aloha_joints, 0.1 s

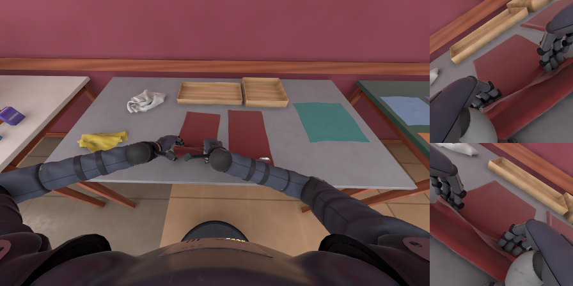R joints 35 19 -70 112 1 -81 75, 466 40 20, 12 20 -97, 99 6 14, 57, tips 15 11 124, 21 82 125, 4 83 125, -12 83 122, -27 85 110. L joints 48 61 -80 121 21 -45 72, 478 168 20, 9 -22 -97, -97 22 -14, 56, tips 14 -11 124, 21 -82 126, 4 -82 126, -13 -82 122, -28 -85 109. Torso joints 684. Base. Head 0 54. Camera 123 0 585, 58 0 -81, 0 -100 0
[0.839, 1.063, -1.393, 2.112, 0.360, -0.778, 1.249, 0.59, 0.014, -0.011, 0.124, 0.021, -0.082, 0.126, 0.004, -0.082, 0.126, -0.013, -0.082, 0.122, -0.028, -0.085, 0.109, 0.617, 0.323, -1.217, 1.961, 0.016, -1.420, 1.306, 0.59, 0.015, 0.011, 0.124, 0.021, 0.082, 0.125, 0.004, 0.083, 0.125, -0.012, 0.083, 0.122, -0.027, 0.085, 0.110, 0.684, 0.000, 0.000, 0.000, -0.001, 0.950]

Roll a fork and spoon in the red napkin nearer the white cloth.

[0.846, 1.062, -1.396, 2.109, 0.378, -0.779, 1.241, 0.47, 0.015, -0.017, 0.125, 0.021, -0.077, 0.126, 0.004, -0.077, 0.126, -0.013, -0.077, 0.122, -0.028, -0.078, 0.109, 0.619, 0.322, -1.213, 1.959, 0.027, -1.423, 1.303, 0.49, 0.015, 0.016, 0.124, 0.021, 0.077, 0.125, 0.004, 0.078, 0.125, -0.012, 0.078, 0.122, -0.027, 0.082, 0.110, 0.684, 0.000, 0.000, 0.000, -0.001, 0.949]
